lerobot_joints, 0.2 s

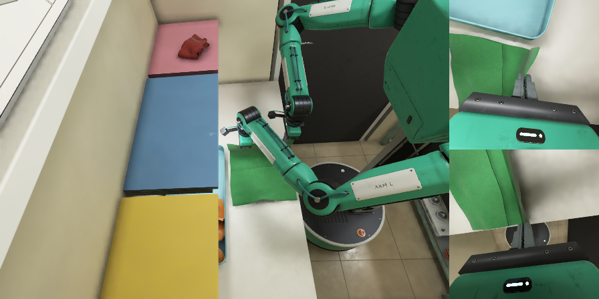R joints 68 32 -106 117 53 -73 93, 421 -83 136, 10 5 -99, 0 -100 -5, 3. L joints 51 3 -69 71 42 -86 62, 616 -69 125, 13 -3 -99, 4 -100 3, 4. Torso joints 826. Base. Camera 631 468 1027, 6 -50 -86, -100 2 -8
{"right_j1.pos": 67.8, "right_j2.pos": 32.4, "right_j3.pos": -106.2, "right_j4.pos": 117.4, "right_j5.pos": 53.2, "right_j6.pos": -72.5, "right_j7.pos": 93.5, "right_grip.pos": 2, "left_j1.pos": 51.0, "left_j2.pos": 2.8, "left_j3.pos": -69.3, "left_j4.pos": 70.6, "left_j5.pos": 41.6, "left_j6.pos": -85.9, "left_j7.pos": 62.3, "left_grip.pos": 4, "t1.pos": 825.8, "forward.pos": 0.0, "left.pos": 0.0, "turn_left.pos": 0.0}

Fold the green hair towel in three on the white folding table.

{"right_j1.pos": 67.7, "right_j2.pos": 32.4, "right_j3.pos": -106.2, "right_j4.pos": 117.4, "right_j5.pos": 53.6, "right_j6.pos": -72.4, "right_j7.pos": 93.4, "right_grip.pos": 2, "left_j1.pos": 51.8, "left_j2.pos": 2.1, "left_j3.pos": -68.8, "left_j4.pos": 67.7, "left_j5.pos": 41.8, "left_j6.pos": -84.7, "left_j7.pos": 60.6, "left_grip.pos": 6, "t1.pos": 825.9, "forward.pos": 0.0, "left.pos": 0.0, "turn_left.pos": 0.0}
